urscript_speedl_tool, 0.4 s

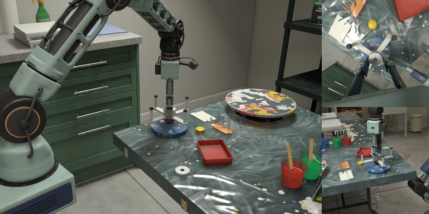R 35 503 1136, 0 100 0, -4 0 -100, 42. Camera 592, 0 40 91, 100 -1 0

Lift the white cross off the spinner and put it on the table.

speedl(in_tool([0.001, 0.000, -0.087, 0.00, 0.00, 0.00]), a=5)
rq_move(195)
